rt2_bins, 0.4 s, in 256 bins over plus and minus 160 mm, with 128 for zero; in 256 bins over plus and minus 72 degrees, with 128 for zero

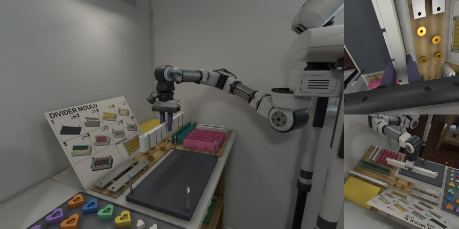R 691 144 153, 0 0 -100, 100 1 0, 20. Base. Camera 343 820 397, 42 -88 -24, -91 -42 -3

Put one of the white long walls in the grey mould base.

0 127 137 125 128 128 128 255 128 128 128
